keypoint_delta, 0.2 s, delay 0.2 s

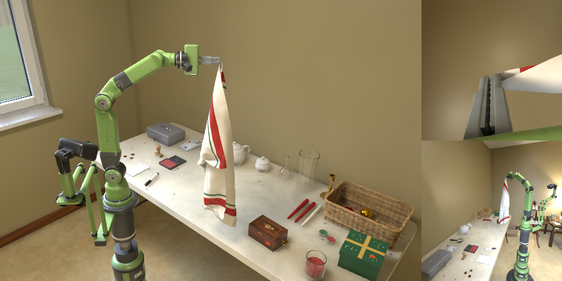R 42 328 1300, 100 3 5, -2 98 -18, 2. Camera 1153, 0 45 89, 100 0 0

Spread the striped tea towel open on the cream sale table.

R536511471498479478500488477
